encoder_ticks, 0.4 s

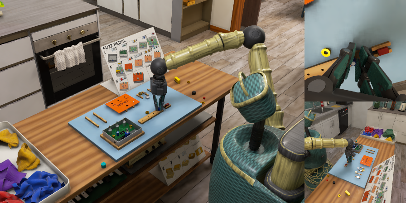R joints 144 24 53 108 -45 -72 94, 633 -24 51, 0 0 -100, -58 -82 0, 11. Torso joints 280. Base. Camera -418 999 1080, 60 -56 -57, -68 -73 0
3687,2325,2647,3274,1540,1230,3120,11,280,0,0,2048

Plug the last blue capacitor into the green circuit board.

3679,2309,2694,3239,1551,1189,3036,0,280,0,0,2048
